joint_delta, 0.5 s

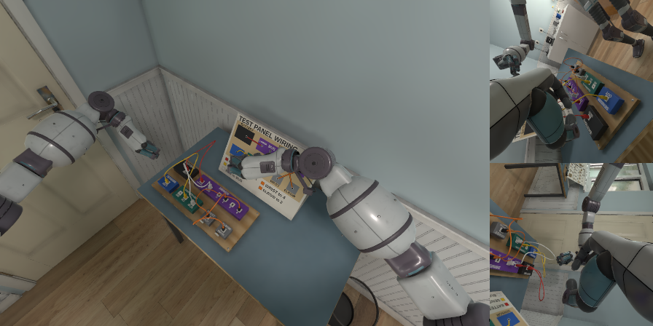R joints 67 51 -53 111 110 -44 -107, 678 -50 337, 65 53 -55, -57 81 11, 10, tips 24 37 134, 26 80 135, 9 54 92. L joints 70 45 -47 64 112 -91 -129, 764 328 184, 33 -39 -86, 66 75 -9, 5, tips 24 -40 134, 27 -76 135, 9 -54 93. Torso joints 523. Base. Camera 233 -125 910, 60 9 -80, 18 -98 3

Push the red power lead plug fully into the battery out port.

R500500501501501500500501t500500500i500501500m500500500 L473408521353541490257501t500501500i500500500m500500500 B500500500
